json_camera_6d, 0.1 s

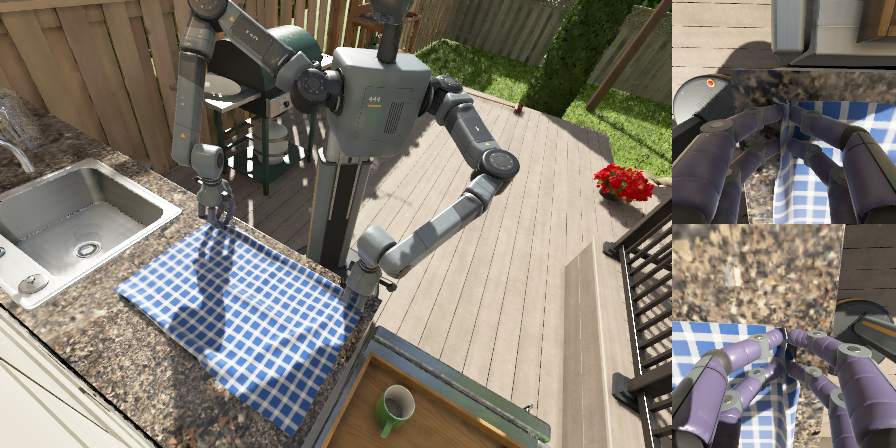R -425 -12 1145, -14 71 69, 50 -55 67, 4, tips 22 -10 175, 22 13 175, -22 12 175, -22 -10 175. L 65 239 989, -14 71 69, -50 55 -67, 3, tips 22 12 175, 22 -11 176, -22 -10 175, -22 13 175. Camera 864, 14 -71 -69
{"right": {"position": [-0.425, -0.012, 1.145], "rotation": [-0.856, -0.439, 0.273, 0.497, -0.555, 0.667], "gripper": 0.004, "thumb": [0.022, -0.010, 0.175], "index": [0.022, 0.013, 0.175], "middle": [-0.022, 0.012, 0.175], "ring": [-0.022, -0.010, 0.175]}, "left": {"position": [0.065, 0.239, 0.989], "rotation": [0.855, 0.441, -0.274, -0.500, 0.555, -0.665], "gripper": 0.003, "thumb": [0.022, 0.012, 0.175], "index": [0.022, -0.011, 0.176], "middle": [-0.022, -0.010, 0.175], "ring": [-0.022, 0.013, 0.175]}}

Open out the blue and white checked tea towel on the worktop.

{"right": {"position": [-0.424, -0.013, 1.147], "rotation": [-0.856, -0.439, 0.272, 0.497, -0.557, 0.665], "gripper": 0.050, "thumb": [0.022, -0.036, 0.176], "index": [0.022, 0.035, 0.176], "middle": [-0.022, 0.035, 0.176], "ring": [-0.022, -0.036, 0.176]}, "left": {"position": [0.066, 0.238, 0.992], "rotation": [0.854, 0.442, -0.274, -0.501, 0.556, -0.664], "gripper": 0.051, "thumb": [0.022, 0.037, 0.176], "index": [0.022, -0.036, 0.176], "middle": [-0.022, -0.036, 0.175], "ring": [-0.022, 0.037, 0.176]}}
